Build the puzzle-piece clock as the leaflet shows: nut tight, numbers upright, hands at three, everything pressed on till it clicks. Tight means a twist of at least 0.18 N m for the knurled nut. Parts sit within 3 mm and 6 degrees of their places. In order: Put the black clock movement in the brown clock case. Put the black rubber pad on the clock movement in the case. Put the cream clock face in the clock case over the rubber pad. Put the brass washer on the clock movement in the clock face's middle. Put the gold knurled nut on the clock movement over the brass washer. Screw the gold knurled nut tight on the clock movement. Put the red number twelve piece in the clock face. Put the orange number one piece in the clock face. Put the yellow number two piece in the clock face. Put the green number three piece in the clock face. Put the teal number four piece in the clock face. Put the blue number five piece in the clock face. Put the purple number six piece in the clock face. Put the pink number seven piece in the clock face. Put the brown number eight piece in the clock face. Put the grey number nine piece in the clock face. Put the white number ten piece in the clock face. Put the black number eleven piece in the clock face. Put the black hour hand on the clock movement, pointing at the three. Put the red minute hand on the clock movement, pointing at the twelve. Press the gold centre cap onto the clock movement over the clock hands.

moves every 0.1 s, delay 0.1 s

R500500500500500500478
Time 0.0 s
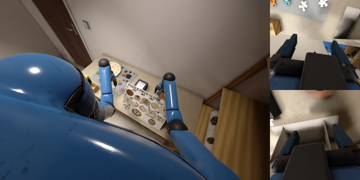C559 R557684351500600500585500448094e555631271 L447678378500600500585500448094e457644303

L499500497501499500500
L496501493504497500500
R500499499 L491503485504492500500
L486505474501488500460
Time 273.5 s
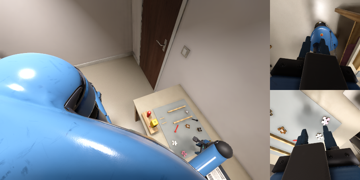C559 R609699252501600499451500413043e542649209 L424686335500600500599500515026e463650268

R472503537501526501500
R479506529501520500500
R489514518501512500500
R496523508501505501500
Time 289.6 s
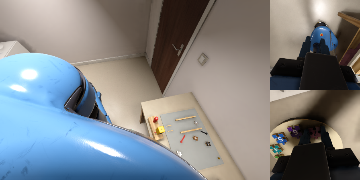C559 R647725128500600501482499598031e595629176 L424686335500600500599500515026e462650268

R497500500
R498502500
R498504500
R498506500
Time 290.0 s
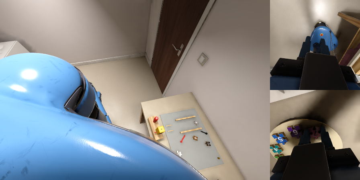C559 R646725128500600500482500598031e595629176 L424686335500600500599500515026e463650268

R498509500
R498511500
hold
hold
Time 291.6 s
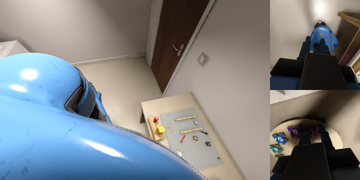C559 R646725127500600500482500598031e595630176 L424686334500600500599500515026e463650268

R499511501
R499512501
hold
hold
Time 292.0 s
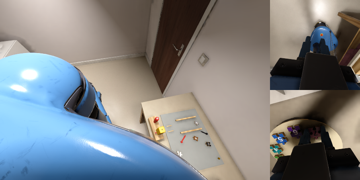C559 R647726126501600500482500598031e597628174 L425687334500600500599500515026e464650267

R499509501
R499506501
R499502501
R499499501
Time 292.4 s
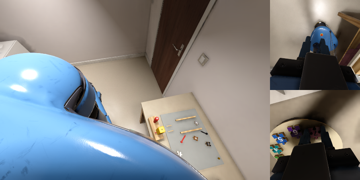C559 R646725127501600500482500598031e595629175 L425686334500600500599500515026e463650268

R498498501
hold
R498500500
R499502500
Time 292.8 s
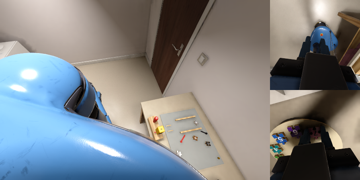C559 R645725128500600500482500598031e593631177 L424686335500600500599500515026e462650269

R499505500
R499507500
R498509500
R498511501
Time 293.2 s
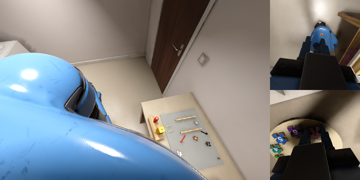C559 R646725127500600500482500598031e595629175 L424686334500600500599500515026e463650268

R498512501
hold
hold
R498510501
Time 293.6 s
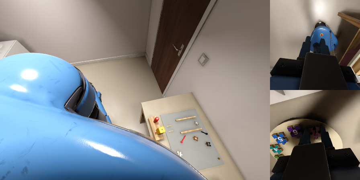C559 R647726126501600500482500598031e596629174 L425687334500600500599500515026e464650267

R499508501
R499506501
R500504501500500501515
R500504501500500501510
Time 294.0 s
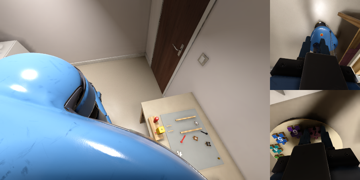C559 R646725127500600500482500598031e595630176 L424686334500600500599500515026e463650268

hold
R500503500
R501498499
R500492500
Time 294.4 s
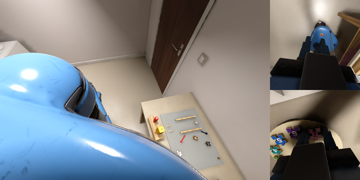C559 R645726128500600500482500598041e595630176 L424686335500600500599500515026e463650268

R500482501
R502472505500498500500
R505466512500494500500
R510474525500488500500
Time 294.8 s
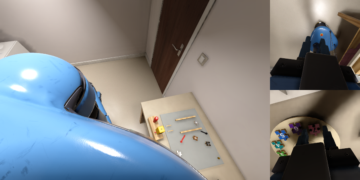C559 R646719129500600500480500598041e591634180 L424686335500600500599500515026e463650268

R516488538501481500503
R520497548501478500500
R521500553500476500500
R520500552500475500500
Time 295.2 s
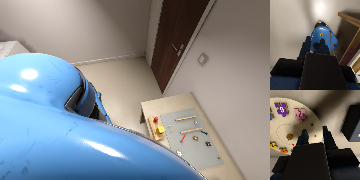C559 R652712144500600500456500590041e589639190 L424686335500600500599500515026e463650268

R517500550500476500500
R507500550501475500500
R498500551501474500500
R490501551500474500500
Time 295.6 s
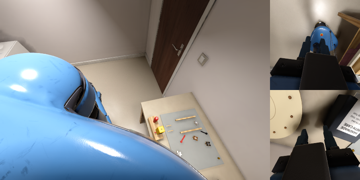C559 R659712167500600500426500567044e587642200 L424686335500600500599500515026e462650268

R486501551500473500500
R485500551501473500500
R485499552501473500500
R486499552501473500500
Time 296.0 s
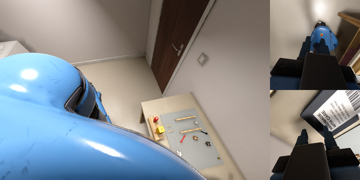C559 R654712190500600500405500531044e577647210 L424686335500600500599500515026e463650268

R486500551501474501500
R485500550500474501500
R485500551500473500500
R484501551501473500500
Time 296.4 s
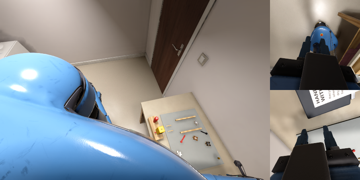C559 R647711213500600499401499490044e568649215 L424686335500600500599500515026e463650268

R484501552501473500500
R484501552501473500500
R484502553501473500500
R484502553501473501500
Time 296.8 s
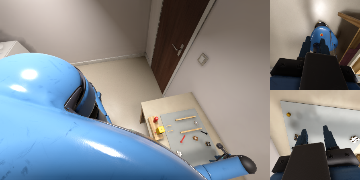C559 R640712236500600499414500450044e563650218 L424686335500600500599500515026e463650268

R484501552501474501500
R485500551501474500500
R487501547501476500500
R491505535500483500500
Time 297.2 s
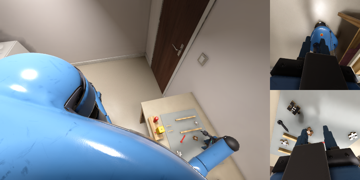C559 R633712259500600499441499419044e563649221 L424686335500600500599500515026e463650268

R494510522500489500500
R497518510
R499524502501499500500
R501520500
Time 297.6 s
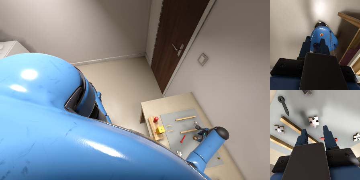C559 R630717270500600499458499409044e565649224 L424686335500600500599500515026e463650268

R501513501
R500506501
hold
R500500500
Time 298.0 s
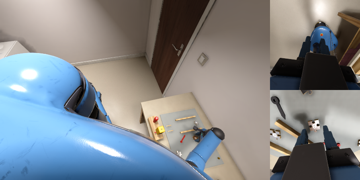C559 R630724270500600499458500409044e566649225 L424686335500600500599500515026e463650268

hold
R501501500
R503507499500499500500
R505513499501498501500
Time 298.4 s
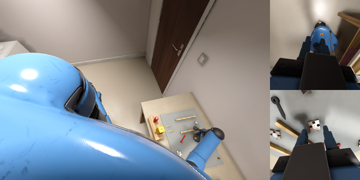C559 R630724270500600500458500409044e566649225 L424686335500600500599500515026e463650268

R504515500
R501514501
R500509501
R500503500500500499485
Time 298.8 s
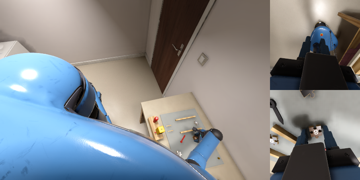C559 R631731270499600500459500409044e569648227 L424686335500600500599500515026e462650268

R500501499
R499501499
hold
hold
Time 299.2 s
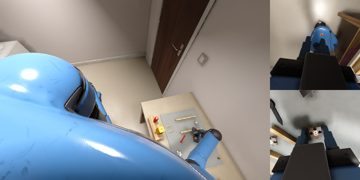C559 R631732270500600500459500409037e569648227 L424686335500600500599500515026e463650268

hold
hold
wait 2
R500492500
R500483500
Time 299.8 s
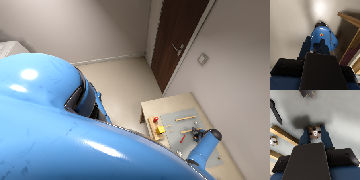C559 R631731270500600500459500409032e569648227 L424686335500600500599500515026e463650268

R500470500
R500459499
R501458494499503501500
R503463488499507501500
